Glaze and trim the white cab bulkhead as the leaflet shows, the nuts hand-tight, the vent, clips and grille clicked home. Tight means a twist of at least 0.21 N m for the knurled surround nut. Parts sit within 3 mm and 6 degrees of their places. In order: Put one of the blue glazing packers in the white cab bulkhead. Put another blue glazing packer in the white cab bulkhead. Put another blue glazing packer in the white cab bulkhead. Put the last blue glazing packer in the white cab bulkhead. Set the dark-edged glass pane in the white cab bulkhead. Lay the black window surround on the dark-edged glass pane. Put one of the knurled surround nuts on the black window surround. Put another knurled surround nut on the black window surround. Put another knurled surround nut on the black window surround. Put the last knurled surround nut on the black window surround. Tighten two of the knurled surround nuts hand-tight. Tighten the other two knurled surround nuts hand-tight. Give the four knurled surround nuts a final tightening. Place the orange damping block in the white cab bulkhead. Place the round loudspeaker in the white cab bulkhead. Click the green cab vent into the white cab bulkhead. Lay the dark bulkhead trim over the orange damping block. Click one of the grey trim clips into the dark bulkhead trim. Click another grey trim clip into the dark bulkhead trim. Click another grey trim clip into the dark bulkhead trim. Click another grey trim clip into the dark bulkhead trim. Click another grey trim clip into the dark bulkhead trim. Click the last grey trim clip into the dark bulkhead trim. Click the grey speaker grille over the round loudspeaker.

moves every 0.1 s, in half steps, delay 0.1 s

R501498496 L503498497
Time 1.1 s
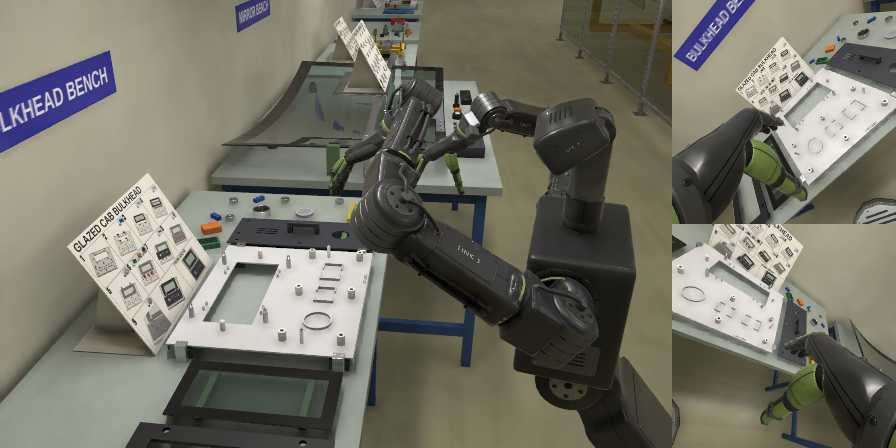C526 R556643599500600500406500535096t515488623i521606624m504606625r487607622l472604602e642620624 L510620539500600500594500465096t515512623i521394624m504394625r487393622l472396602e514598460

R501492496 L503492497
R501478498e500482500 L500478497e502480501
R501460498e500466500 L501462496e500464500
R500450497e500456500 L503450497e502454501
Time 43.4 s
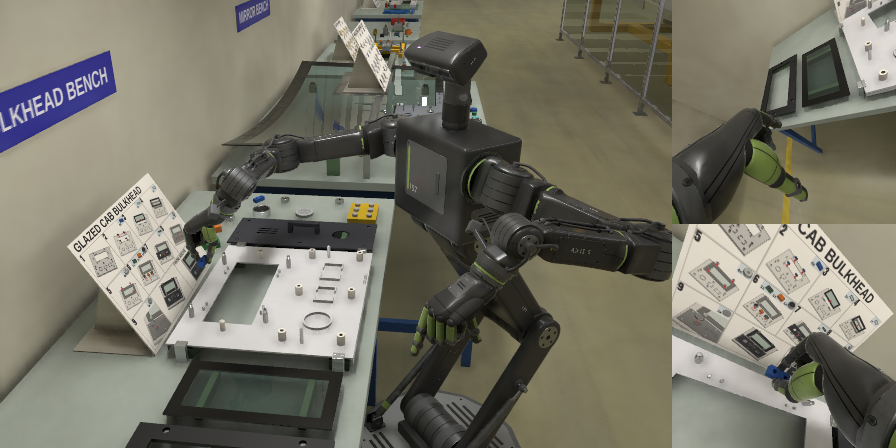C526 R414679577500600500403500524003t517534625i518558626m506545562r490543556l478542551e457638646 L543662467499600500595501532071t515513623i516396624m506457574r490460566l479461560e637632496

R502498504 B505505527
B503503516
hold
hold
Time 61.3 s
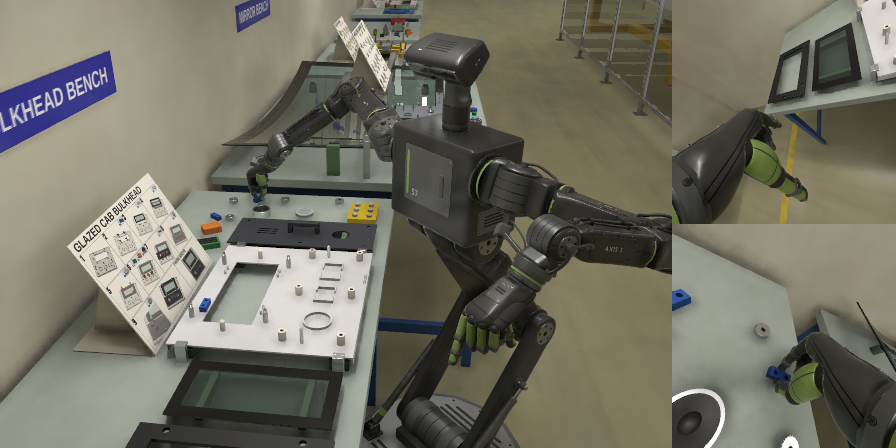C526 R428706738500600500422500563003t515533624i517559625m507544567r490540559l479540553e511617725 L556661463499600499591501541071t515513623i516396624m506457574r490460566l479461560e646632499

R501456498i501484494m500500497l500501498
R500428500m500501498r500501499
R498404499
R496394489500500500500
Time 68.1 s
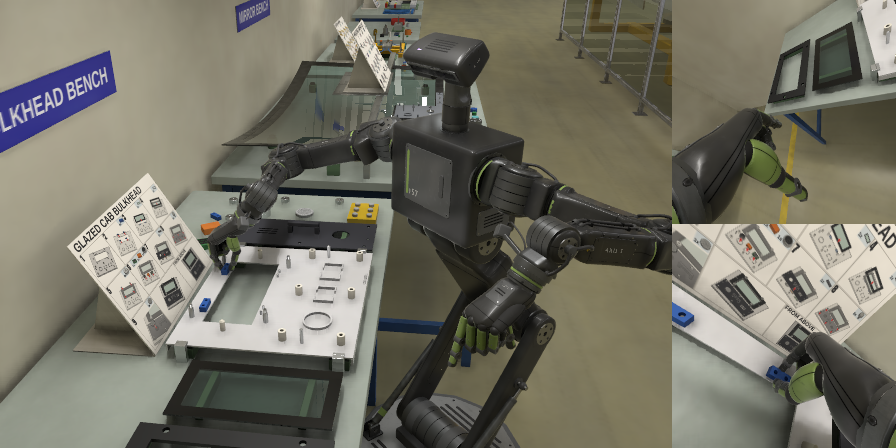C526 R422697601500600501401500515004t516533624i516558625m507546563r490542556l478542551e459652673 L555662462500600499591501541071t515513623i516396624m506457574r490460566l479461560e646632499

hold
Rt501508498i501492497
Rt500499500i500499500
Rt500498500i500502500
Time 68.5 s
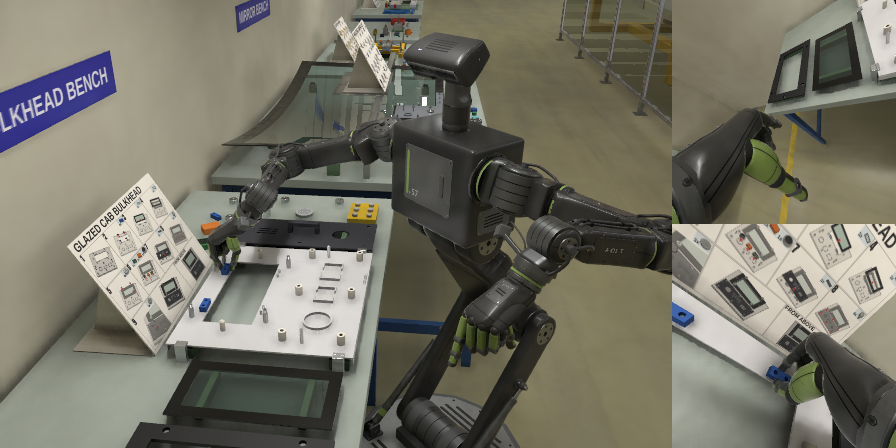C526 R422697601500600501401500515005t516532624i516558625m507546563r490542556l478542551e459652673 L555662462500600499591501541071t515513623i516396624m506457574r490460566l479461560e646632499

R502500501t500496500i499504500
Rt500491500i499511500m500500502r500499502l500499501
Ri500511500m500498506r501497503l501498505
Rt500496500i500509500m500499504r500499506l500499503
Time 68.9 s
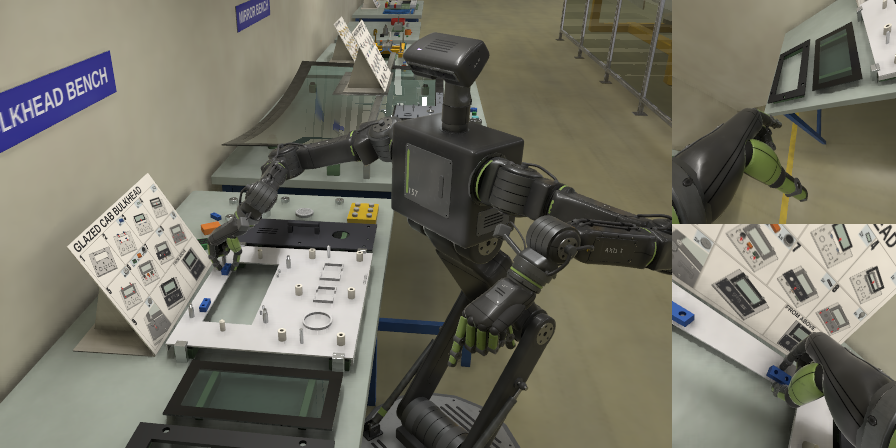C526 R423697601500600501401500515015t515525624i515566625m507545564r490542557l478542552e459652673 L555662462500600499591501540071t515513623i516396624m506457574r490460566l479461560e646632499

Rm500499506r500499504l501498505
Ri499500500m499500506r500500503l501499504
Ri500499500r500500502
R500494503m500500503r500500502
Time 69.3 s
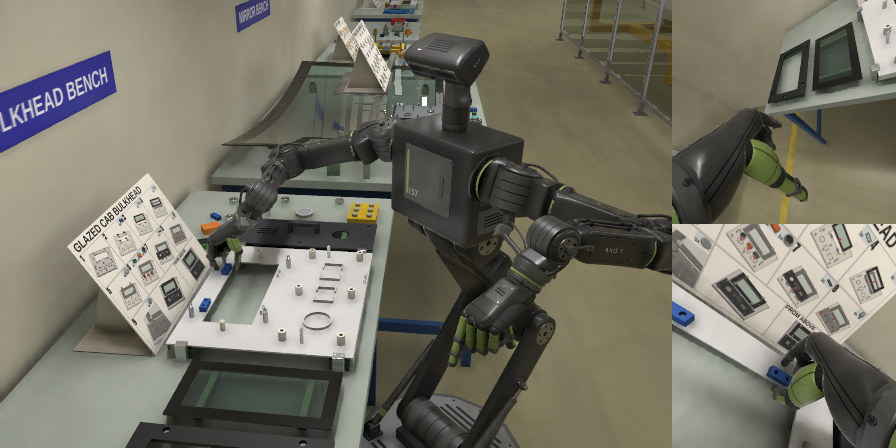C526 R423697601500600501401500515019t515523624i515572625m506544572r490540563l479539558e459652673 L555662462500600499591501541071t515513623i516396624m506457574r490460566l479461560e646632499

R500490503i500499500m500500502r500500502l500500502
R502478501r500500502
R502456501r500500502
R502432501i500499500
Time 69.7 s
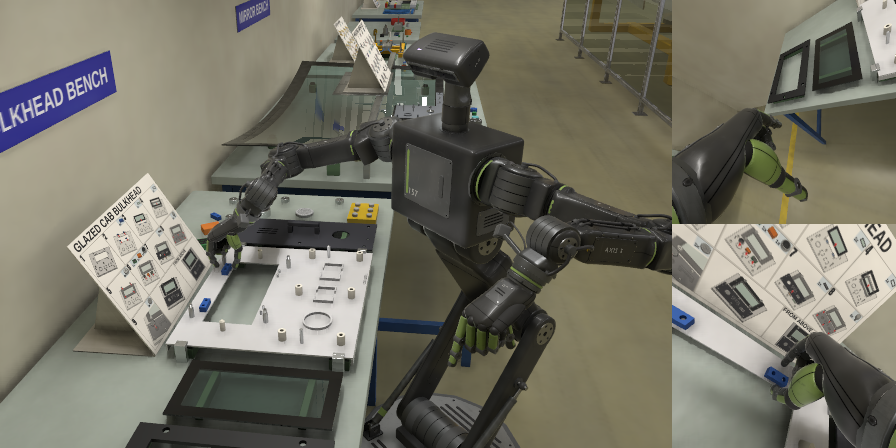C526 R423694601500600501401500515019t515523624i515571625m506544574r490540565l479539560e459652673 L555662462500600499591501541071t515513623i516396624m506457574r490460566l479461560e646632499

R502412501
R496400507e488460495
R488398516e490454502
R473414535496504502500e498462517
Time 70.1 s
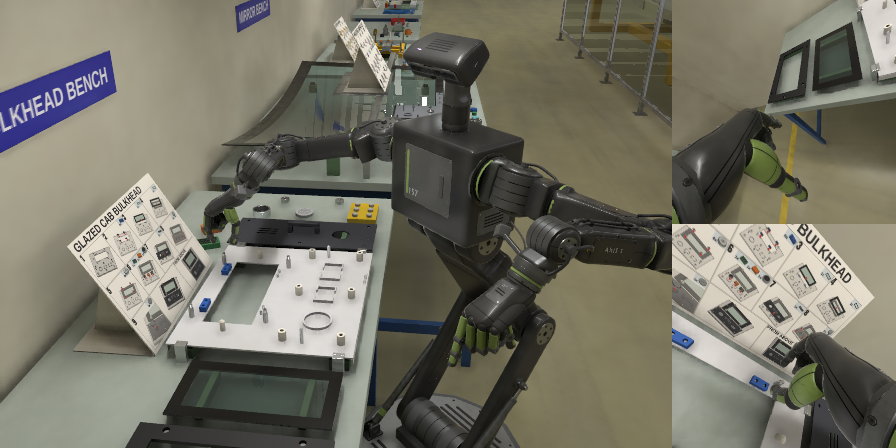C526 R422675602500600501401500515019t515523624i515571625m506544574r490540566l479539560e457645672 L555662462500600499591501541071t515513623i516396624m506457574r490460566l479461560e646632499

R455442559490512502500e510474543
R441468578486516501500
R436488587485516503500
R436498587486516504500
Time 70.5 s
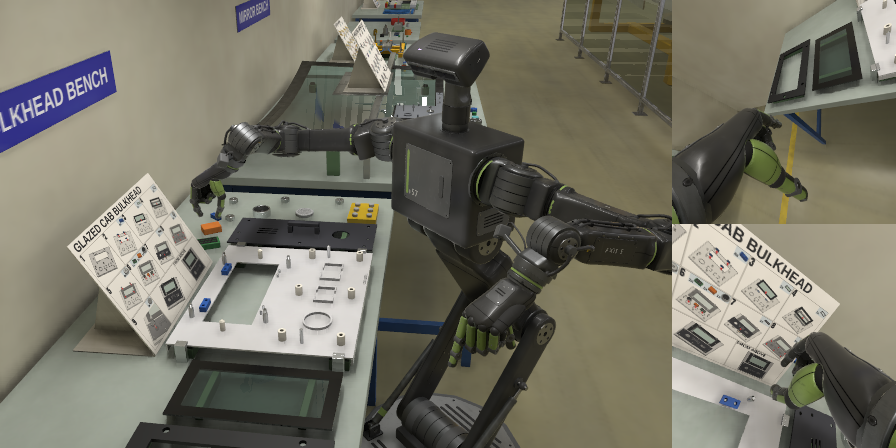C526 R411664614499600493403500524019t515523624i515571625m506544574r490540566l479539560e459639680 L555662462500600500591501540071t515513623i516396624m506457574r490460566l479461560e646632499

R434500586488514505500
R434500586488514505500
R437498583488514505500
R435500584489516506500
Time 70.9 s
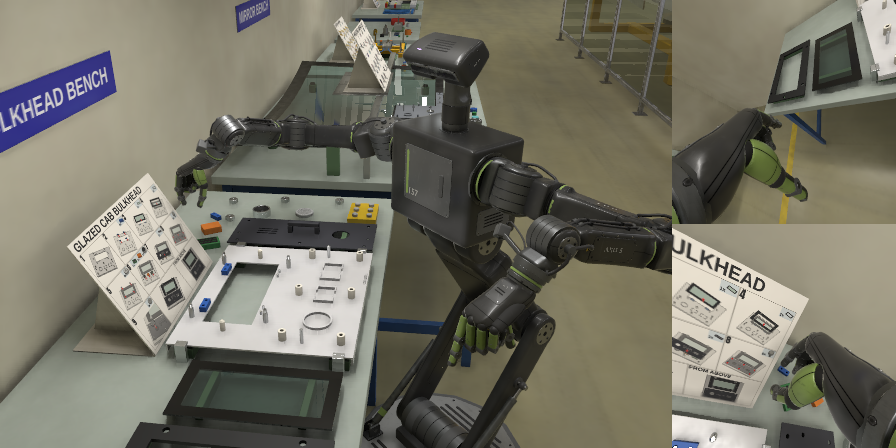C526 R396664633494598484406500534019t515523624i515571625m506544574r490540566l479539560e465638692 L555662462500600499591501541071t515513623i516396624m506457574r490460566l479461560e646632499

R437502583489516506500
R443520575489514506500e514494520
R455554559493510505500e514500517
R473582535495506503500
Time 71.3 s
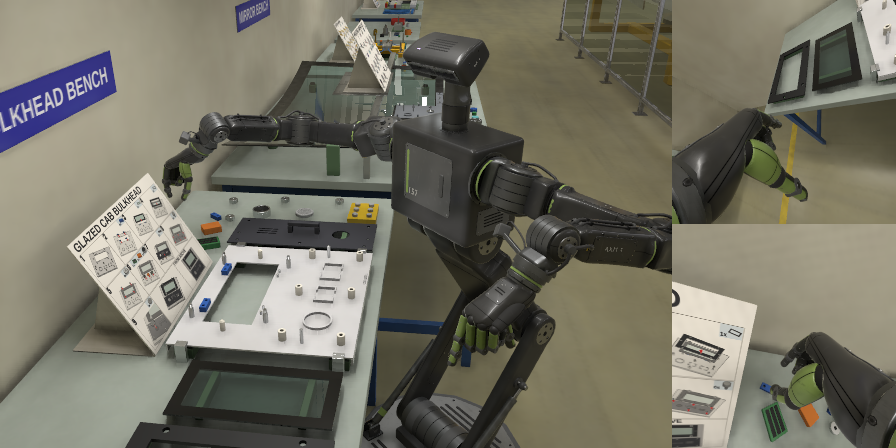C526 R383667649489597477410500544019t515523624i515571625m506544574r490540566l479539560e469636697 L555661462500600499591501540071t515513623i516396624m506457574r490460566l479461560e646632499

R491598513
R502600501
R503598500502500501500
R503584500
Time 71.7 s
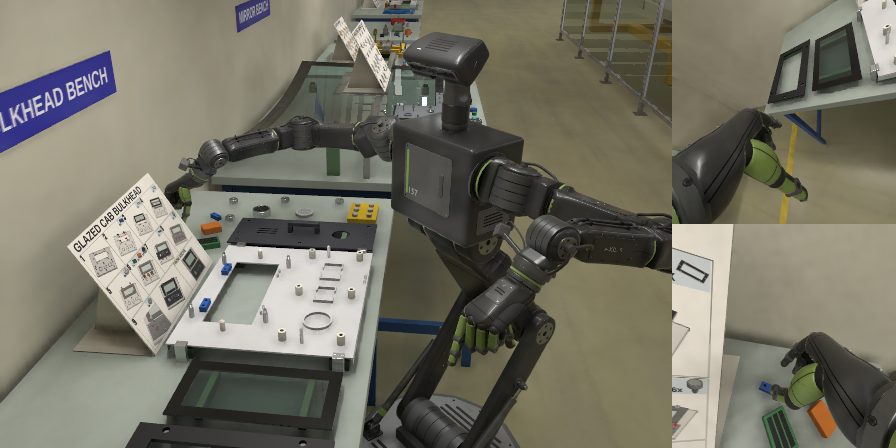C526 R380689652488596475411500546019t515523624i515571625m506544574r490540566l479539560e471640699 L555662462500600499591501540071t515513623i516396624m506457574r490460566l479461560e646632499

R503558500
R503532500
R503512500
hold
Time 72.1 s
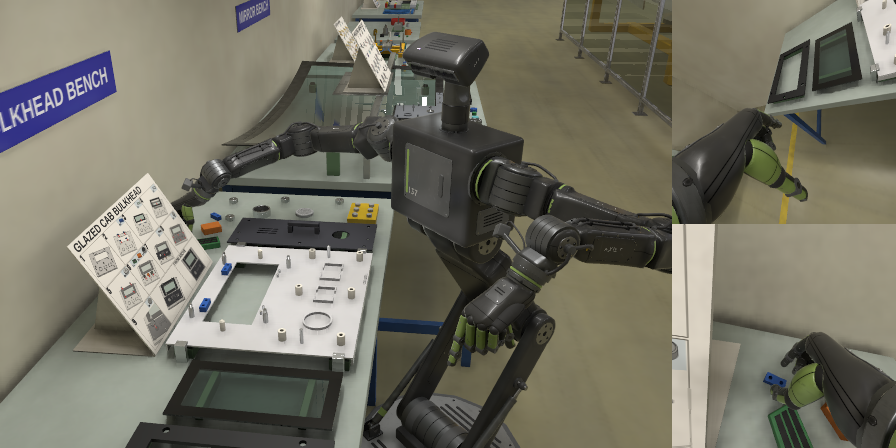C526 R381700652487596476411500546019t515523624i515571625m506544574r490540566l479539560e471644698 L555662462500600499591501541071t515513623i516396624m506457574r490460566l479461560e646632499

hold
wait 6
R502510501
R502522501
R502526501
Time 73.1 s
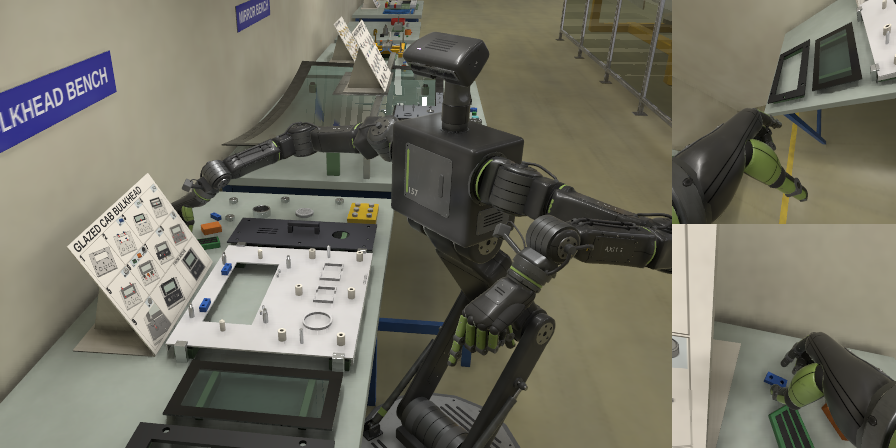C526 R381701652487596476411500546019t515523624i515571625m506544574r490540566l479539560e471644698 L555662462500600499591501541071t515513623i516396624m506457574r490460566l479461560e646632499

R502522501
R500514500
R500508500
hold
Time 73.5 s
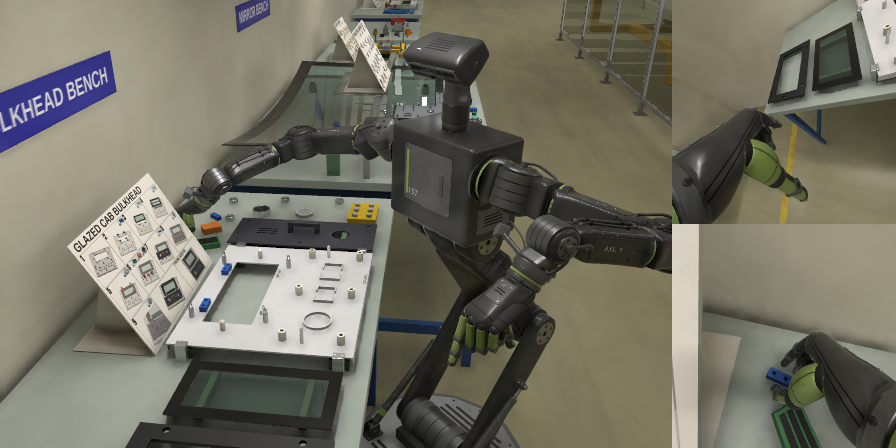C526 R380706652487596476411500546019t515523624i515571625m506544574r490540566l479539560e471646697 L555662462500600499591501540071t515513623i516396624m506457574r490460566l479461560e646632499

R502500501
hold
hold
Rt500504500i500495500
hold
